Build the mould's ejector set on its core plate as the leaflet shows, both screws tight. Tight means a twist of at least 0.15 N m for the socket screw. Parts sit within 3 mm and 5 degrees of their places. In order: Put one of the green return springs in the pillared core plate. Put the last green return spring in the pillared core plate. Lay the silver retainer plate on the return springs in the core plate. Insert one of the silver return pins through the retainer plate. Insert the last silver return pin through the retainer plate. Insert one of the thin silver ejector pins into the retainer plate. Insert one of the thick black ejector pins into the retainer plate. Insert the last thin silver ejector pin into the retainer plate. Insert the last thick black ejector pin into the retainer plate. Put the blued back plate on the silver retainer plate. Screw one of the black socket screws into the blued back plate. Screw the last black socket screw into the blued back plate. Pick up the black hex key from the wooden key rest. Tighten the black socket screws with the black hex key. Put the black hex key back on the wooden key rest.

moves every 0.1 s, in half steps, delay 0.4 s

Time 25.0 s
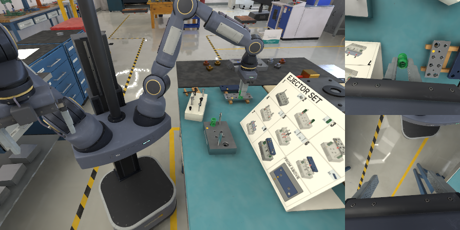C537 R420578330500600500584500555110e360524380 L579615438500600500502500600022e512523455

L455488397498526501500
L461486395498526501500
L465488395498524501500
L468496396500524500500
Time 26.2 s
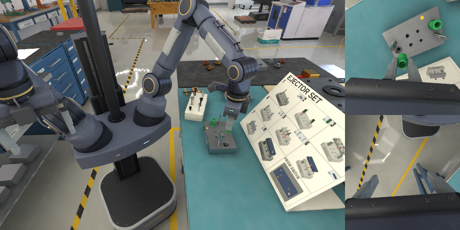C537 R420578330500600500583500555110e360524380 L551617379500600500548500588022e518525444

hold
hold
hold
hold
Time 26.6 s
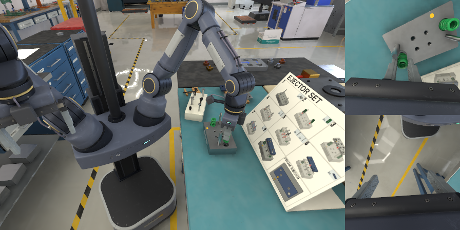C537 R420578330500600500583500555110e360524380 L551627378500600500548500588022e523528440

L501498502
L502500504
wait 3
L497500499
L497502499
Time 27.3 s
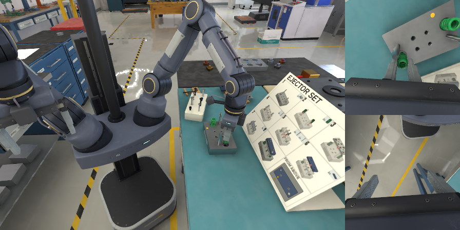C537 R420578330500600500584500555110e360524380 L551627378500600500548500588022e524528440

L498504496
L499504498
L499502498
hold
hold
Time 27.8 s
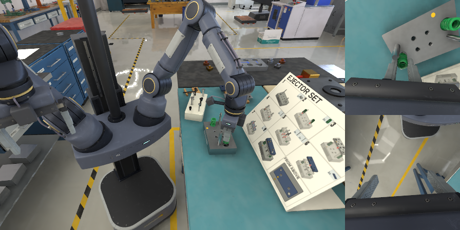C537 R420578330500600500583500555110e360524380 L551628378500600500548500588022e524529439

hold
L499498503
L497498503
L498498505
L498500505
hold
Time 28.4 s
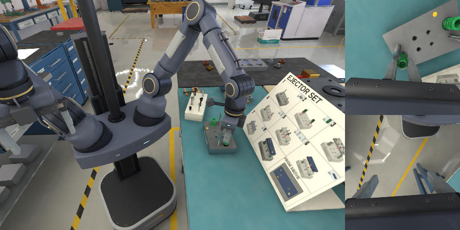C537 R420578330500600500583500555110e360524380 L551629378500600500548500588022e524529439

hold
hold
L498502501
L498508501
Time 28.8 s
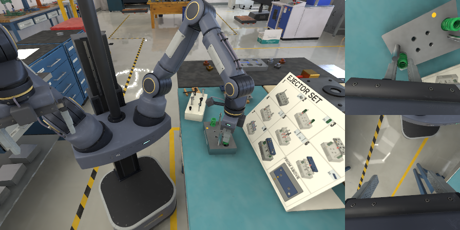C537 R420578330500600500583500555110e360524380 L551629378500600500548500588022e524529439

L499512503
L501512502
hold
L498502501
hold
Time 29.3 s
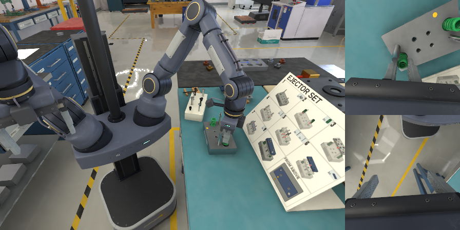C537 R420578330500600500583500555110e360524380 L551630378500600500548500588022e525529439

hold
L498498501500500500514
L498498501500500500512
hold
hold
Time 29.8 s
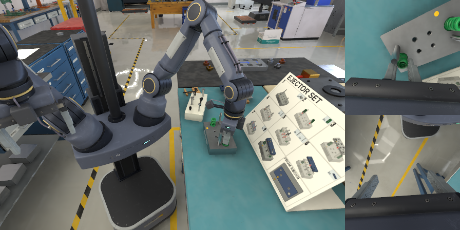C537 R420578330500600500583500555110e360524380 L551632378500600500548500588022e525530438

L499496503
L496484502
L496464502
L499438503
L502424504
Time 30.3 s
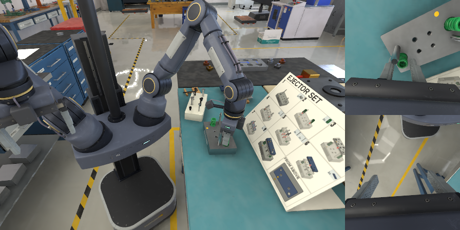C537 R420578330500600500583500555110e360524380 L551632378500600500548500588034e525530438

L499430503
L498450501
L498474501
hold
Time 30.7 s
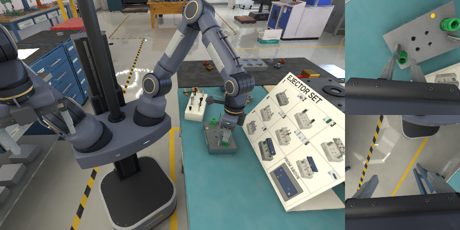C537 R420578330500600500584500555110e360524380 L551625378500600500548500588034e523528440

hold
L499500503
hold
hold
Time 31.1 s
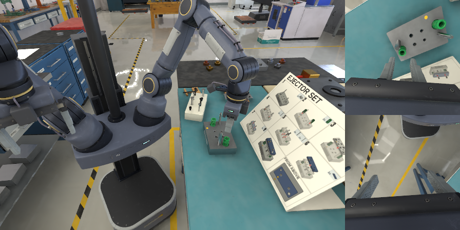C537 R420578330500600500583500555110e360524380 L551614378500600500548500588034e519526443

B500500502
B500500510
B500500522
B500500535
B500500546
B500500556
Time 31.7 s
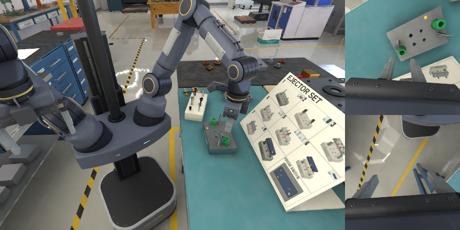C537 R420578330500600500583500555110e360524380 L551614379500600500548500588034e519526443

B500500565
B500500573
B500500578
B500500582
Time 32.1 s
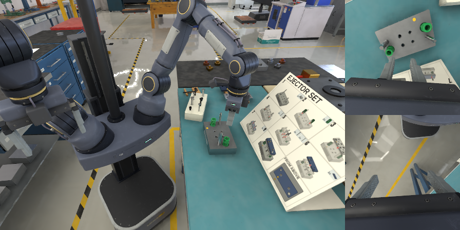C537 R429578329500600500578500562110e364524374 L555614390500600500540500592034e517526451

B500500583
B500500581
B500500579
B500500576
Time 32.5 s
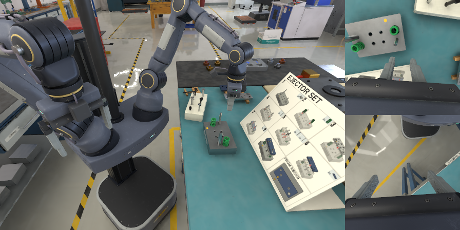C537 R448578331500600500564500577110e376524362 L559614415500600500521500598034e510526468

B500500570
B500500561
B500500552
B500500541
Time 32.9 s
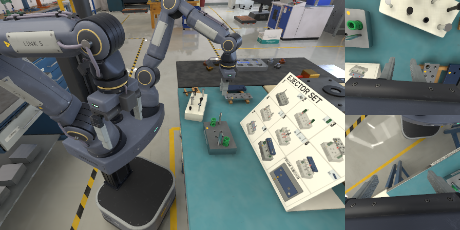C537 R469578338500600500545500589110e392524352 L558614446500600500498500600034e498526486

B500500529
B500500516
hold
hold
